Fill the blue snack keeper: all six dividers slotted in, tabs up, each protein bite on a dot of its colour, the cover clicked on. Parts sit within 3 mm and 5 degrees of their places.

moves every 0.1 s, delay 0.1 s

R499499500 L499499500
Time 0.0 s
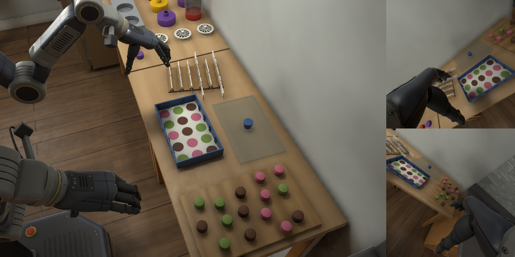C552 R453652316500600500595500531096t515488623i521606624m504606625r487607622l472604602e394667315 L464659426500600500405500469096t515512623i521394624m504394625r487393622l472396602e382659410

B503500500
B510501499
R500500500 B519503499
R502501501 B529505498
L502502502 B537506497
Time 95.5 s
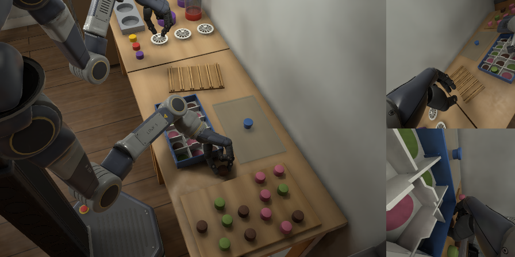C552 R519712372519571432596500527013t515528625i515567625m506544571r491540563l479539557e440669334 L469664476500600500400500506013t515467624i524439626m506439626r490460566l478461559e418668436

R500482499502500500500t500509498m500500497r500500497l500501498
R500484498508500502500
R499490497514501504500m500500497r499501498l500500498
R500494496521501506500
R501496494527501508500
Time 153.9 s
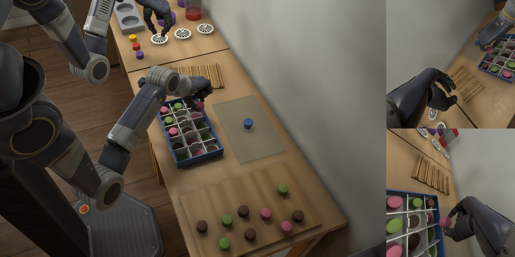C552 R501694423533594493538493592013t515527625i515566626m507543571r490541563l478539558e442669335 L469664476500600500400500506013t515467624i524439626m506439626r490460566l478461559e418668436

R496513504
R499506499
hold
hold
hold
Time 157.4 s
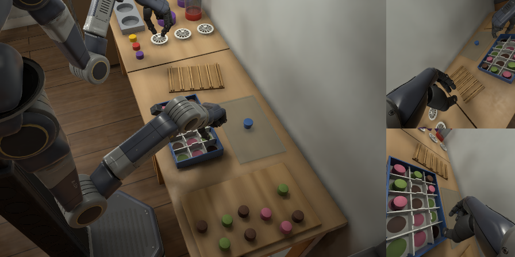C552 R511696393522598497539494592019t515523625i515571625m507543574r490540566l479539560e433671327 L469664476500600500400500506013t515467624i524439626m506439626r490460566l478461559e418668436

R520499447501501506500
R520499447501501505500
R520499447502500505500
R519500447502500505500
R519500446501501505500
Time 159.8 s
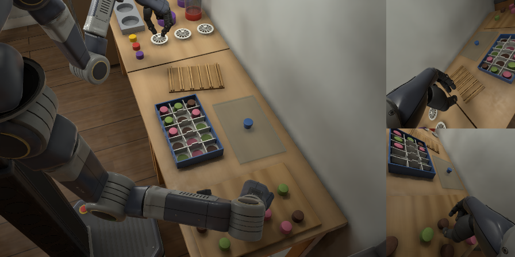C552 R532704337501600503542497591019t515523625i515571625m507543574r490540566l479539560e451668327 L469664476500600500400500506013t515467624i524439626m506439626r490460566l478461559e418668436

R499507500
R499504500
R499501500
hold
hold
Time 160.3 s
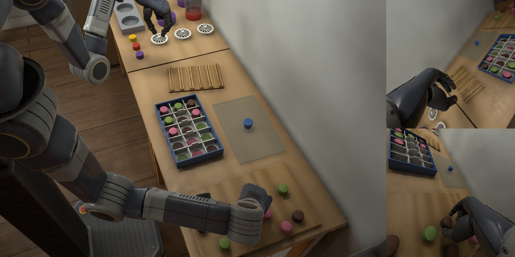C552 R531707337501600503542496591020t515522625i515572625m507543574r490540566l479539560e450668327 L469664476500600500400500506013t515467624i524439626m506439626r490460566l478461559e418668436

Rt500506500i500495500
hold
Rt500506500i500495500
Rt500506500i500495500
Rt500502499i500499499
Rt500503499i500497499m500500499r500500499l500500499
Rm500500498r500501498l500500498
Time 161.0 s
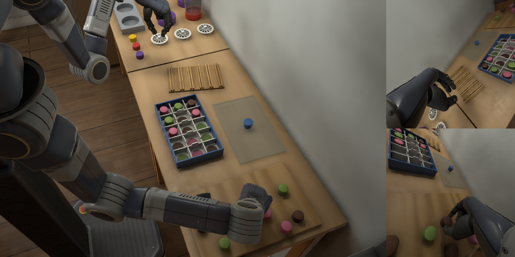C552 R531707337501600503542496591012t515528625i515567626m507543574r490540566l479539560e450668327 L469664476500600500400500506013t515467624i524439626m506439626r490460566l478461559e418668436

hold
R499494500m500500498r500500498
R499484500
R498475502
R496472506
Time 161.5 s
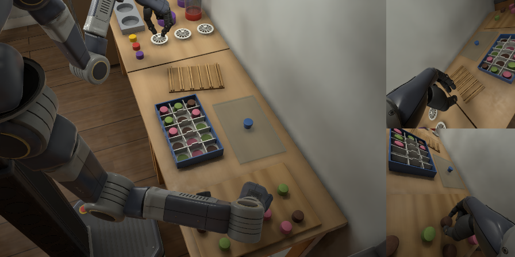C552 R532704337501600503542496591012t515528625i515567625m507543571r490540563l479539558e450668327 L469664476500600500400500506013t515467624i524439626m506439626r490460566l478461559e418668436

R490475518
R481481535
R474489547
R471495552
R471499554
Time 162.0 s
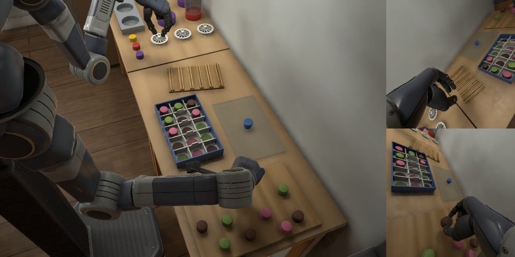C552 R524693351501600503542497591012t515528625i515567625m507543571r490540563l479539558e445669329 L469664476500600500400500506013t515467624i524439626m506439626r490460566l478461559e418668436

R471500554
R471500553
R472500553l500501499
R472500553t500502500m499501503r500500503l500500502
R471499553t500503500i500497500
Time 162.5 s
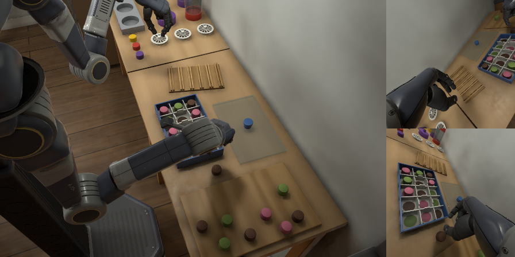C552 R509693381501600503542497591009t515530624i515565625m507543571r490540563l479539557e434671328 L469664476500600500400500506013t515467624i524439626m506439626r490460566l478461559e418668436

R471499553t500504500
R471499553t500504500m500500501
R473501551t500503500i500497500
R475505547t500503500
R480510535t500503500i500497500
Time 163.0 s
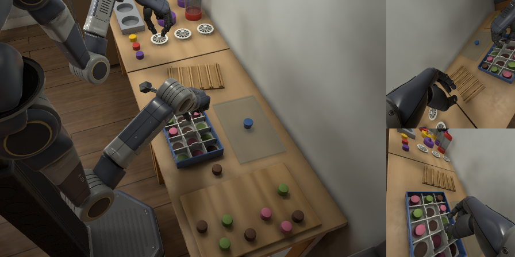C552 R494693411501600503542497591003t515535624i515562625m506544574r490540566l479539560e437670330 L469664476500600500400500506013t515467624i524439626m506439626r490460566l478461559e418668436

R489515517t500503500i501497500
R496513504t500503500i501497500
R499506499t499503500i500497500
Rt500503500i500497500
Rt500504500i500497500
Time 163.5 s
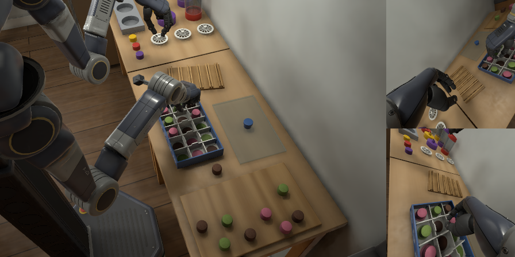C552 R489699421501600503542497591000t515540624i516558625m506544574r490540566l479539560e439670332 L469664476500600500400500506013t515467624i524439626m506439626r490460566l478461559e418668436

R499500499i500497500
R502497494t500488500i499508500
R507493485t500481500i499515500
R514492473t500483500i499514500
R520496459
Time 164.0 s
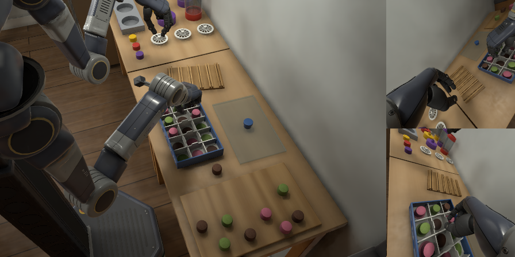C552 R490697419501600503542497591005t515533625i516562625m506544574r490540566l479539560e438670331 L469664476500600500400500506013t515467624i524439626m506439626r490460566l478461559e418668436

R525499450
R527500447
R528500446
R528501446
R527505450
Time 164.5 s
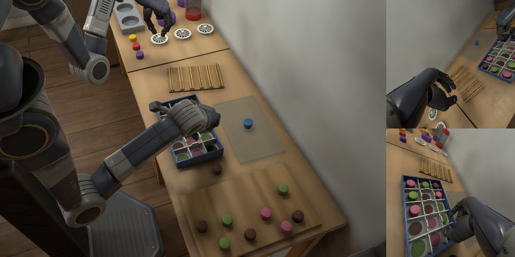C552 R504697392501600504542496591018t515524624i515570625m506544574r490540566l479539560e433671327 L469664476500600500400500506013t515467624i524439626m506439626r490460566l478461559e418668436

R524512454
R518517465
R509519480
R503514492
R500506498
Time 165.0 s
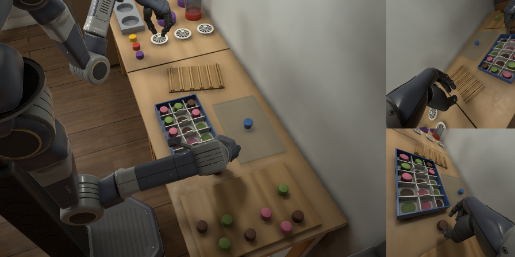C552 R515704372501600504542496591018t515523624i515570625m506544574r490540566l479539560e434671327 L469664476500600500400500506013t515467624i524439626m506439626r490460566l478461559e418668436

hold
hold
hold
R500505500t500498500i500502500
R500509501
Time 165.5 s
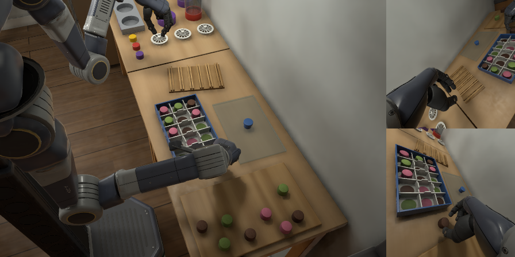C552 R515705371501600503542496591018t515523624i515570625m506544574r490540566l479539560e433671327 L469664476500600500400500506013t515467624i524439626m506439626r490460566l478461559e418668436

R499509501
R499507501
R499504500
hold
hold
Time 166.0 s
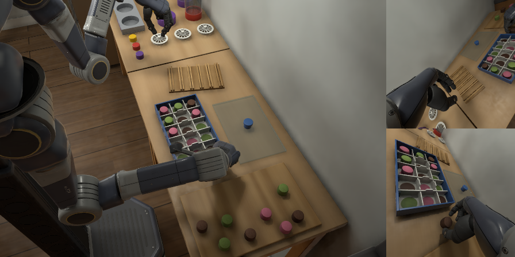C552 R515710372501600503542497591021t515522624i515572625m506544574r490540566l479539560e433671327 L469664476500600500400500506013t515467624i524439626m506439626r490460566l478461559e418668436

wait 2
Rt500506500i500495500
hold
Ri500495500
Rt500505500i500495500
Ri500495500
Rt500502499i500497499r500500499
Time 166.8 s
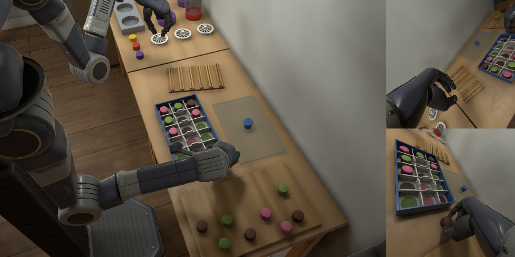C552 R515709372501600503542496591013t515528625i515567626m506544574r490540566l479539560e433671327 L469664476500600500400500506013t515467624i524439626m506439626r490460566l478461559e418668436

Ri500498499m500500498r500500498l500500499
Rl500500498
R499495499m500500497r500500498
R499485499
R500477500
R500475500
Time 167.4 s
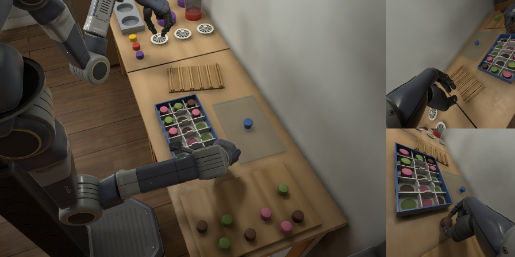C552 R515705372502600503542496591013t515527624i515567625m506544571r491540563l479539558e433671327 L469664476500600500400500506013t515467624i524439626m506439626r490460566l478461559e418668436

R495475506
R489475517
R482479530
R476487543
R472495549
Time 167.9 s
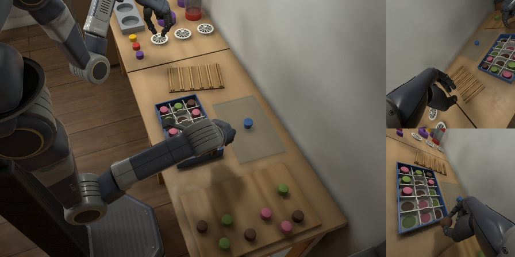C552 R510693382501600503542497591013t515527624i515567625m506544571r491540563l479539558e435671327 L469664476500600500400500506013t515467624i524439626m506439626r490460566l478461559e418668436

R471498550
R472499550
R472500550
R473502547
R475505543
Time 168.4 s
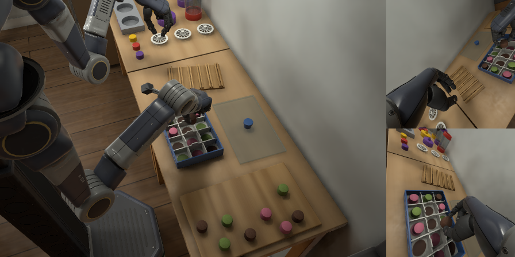C552 R495693410501600503542497591013t515527624i515567625m506544571r491540563l479539558e437670329 L469664476500600500400500506013t515467624i524439626m506439626r490460566l478461559e418668436

R481510531
R490514515
R497513503
hold
R499501498
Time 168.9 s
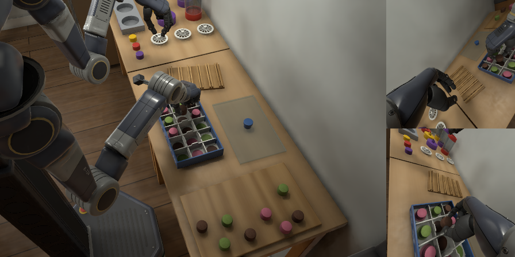C552 R489699421501600503542497591013t515527624i515567625m506544571r491540563l479539558e439670332 L469664476500600500400500506013t515467624i524439626m506439626r490460566l478461559e418668436

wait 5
R499499498
hold
hold
hold
R500506498
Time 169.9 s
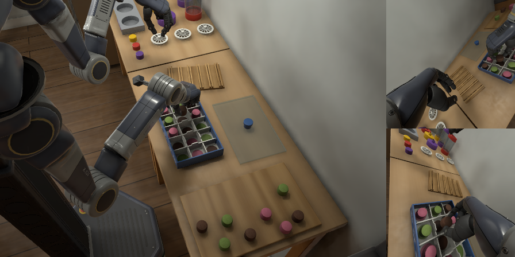C552 R488699421501600503542497591013t515527624i515567625m506544571r491540563l479539558e439670332 L469664476500600500400500506013t515467624i524439626m506439626r490460566l478461559e418668436

R500512498
R499517498
R499518499
R499514499
R499508499
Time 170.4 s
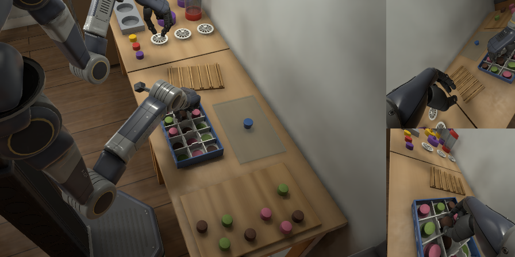C552 R489706421501600503542497591013t515527624i515567625m506544571r491540563l479539558e438670331 L469664476500600500400500506013t515467624i524439626m506439626r490460566l478461559e418668436

hold
hold
hold
hold
R500500498t499500500i500499500
Rt499500500i500499500
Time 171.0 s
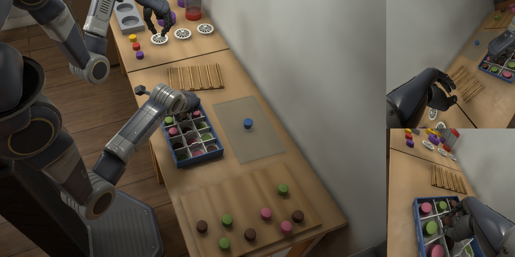C552 R488708421501600503542497591012t516528624i515567625m506544571r491540563l479539558e437670330 L469664476500600500400500506013t515467624i524439626m506439626r490460566l478461559e418668436

R500501498t500498500i500501500
R500500498t500497500i500502500
R500498498
R500494498
R500486498
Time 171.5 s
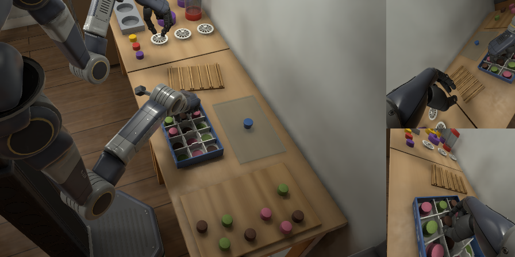C552 R488708421501600503542497591013t517528624i515569626m506544571r491540563l479539558e437670330 L469664476500600500400500506013t515467624i524439626m506439626r490460566l478461559e418668436

R500479495t498497501
R502477483m500500501r500500501l500500501
R504479468m500500502r500500502
R506486455l500500502
R507493447t500499500m500500502
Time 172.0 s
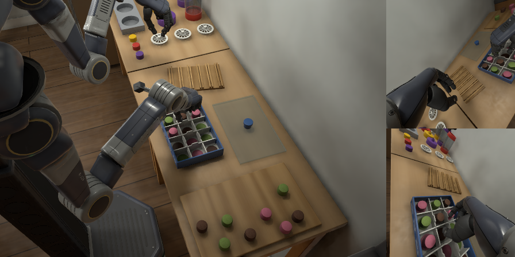C552 R490698413502600503542496590017t515524625i515570626m506544572r491540564l478539558e435671328 L469664476500600500400500506013t515467624i524439626m506439626r490460566l478461559e418668436

R508498443m500500502
R508500443r500500501
R508500444
R509500444
R509500444
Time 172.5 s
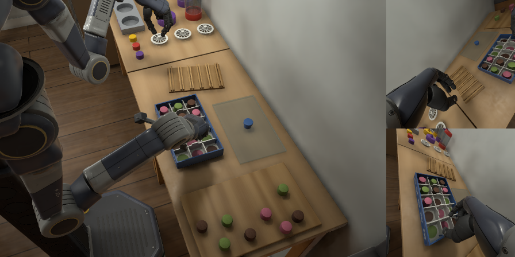C552 R494696383502600504542496591018t515523625i515570626m506543574r491540566l478539560e421670321 L469664476500600500400500506013t515467624i524439626m506439626r490460566l478461559e418668436

R508500444
R508500443
R508500443
R508500444
R508501445
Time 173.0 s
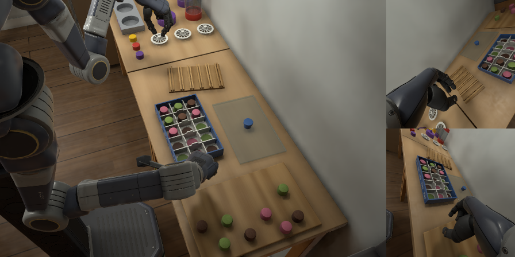C552 R499696352502600504542496591018t515523625i515570626m506543574r491540566l478539560e418670323 L469664476500600500400500506013t515467624i524439626m506439626r490460566l478461559e418668436

R508505450
R506510457
R504514471
R502514486
R500508495
